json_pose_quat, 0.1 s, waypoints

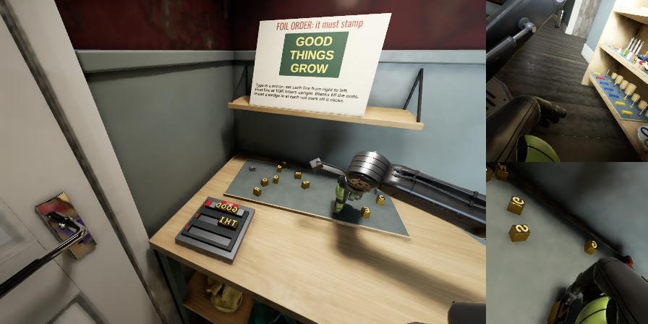R 360 -496 886, 1 0 -100, 60 -80 0, 8, tips 15 30 123, 16 63 125, 7 44 67, -10 40 60, -21 40 54. L -62 380 401, -65 52 -56, 66 75 -6, 96, tips 15 12 123, 21 -106 124, 4 -106 125, -13 -107 122, -28 -104 102. Base. Head -26 31. Camera 100 -41 1297, 77 -38 -51, -44 -90 0
{"right": {"position": [0.360, -0.496, 0.886], "rotation": [0.001, -0.949, -0.314, -0.003], "gripper": 0.008, "thumb": [0.015, 0.030, 0.123], "index": [0.016, 0.063, 0.125], "middle": [0.007, 0.044, 0.067], "ring": [-0.010, 0.040, 0.060], "little": [-0.021, 0.040, 0.054]}, "left": {"position": [-0.062, 0.380, 0.401], "rotation": [0.447, -0.325, -0.822, -0.137], "gripper": 0.096, "thumb": [0.015, 0.012, 0.123], "index": [0.021, -0.106, 0.124], "middle": [0.004, -0.106, 0.125], "ring": [-0.013, -0.107, 0.122], "little": [-0.028, -0.104, 0.102]}, "base": [0.000, 0.000, 0.000], "head": [-0.452, 0.535]}

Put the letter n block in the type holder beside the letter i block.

{"right": {"position": [0.360, -0.497, 0.891], "rotation": [0.001, -0.948, -0.318, 0.000], "gripper": 0.000, "thumb": [0.018, 0.056, 0.113], "index": [0.020, 0.037, 0.114], "middle": [0.007, 0.044, 0.064], "ring": [-0.010, 0.041, 0.057], "little": [-0.021, 0.041, 0.052]}, "left": {"position": [-0.062, 0.381, 0.401], "rotation": [0.445, -0.324, -0.823, -0.139]}, "head": [-0.447, 0.536]}
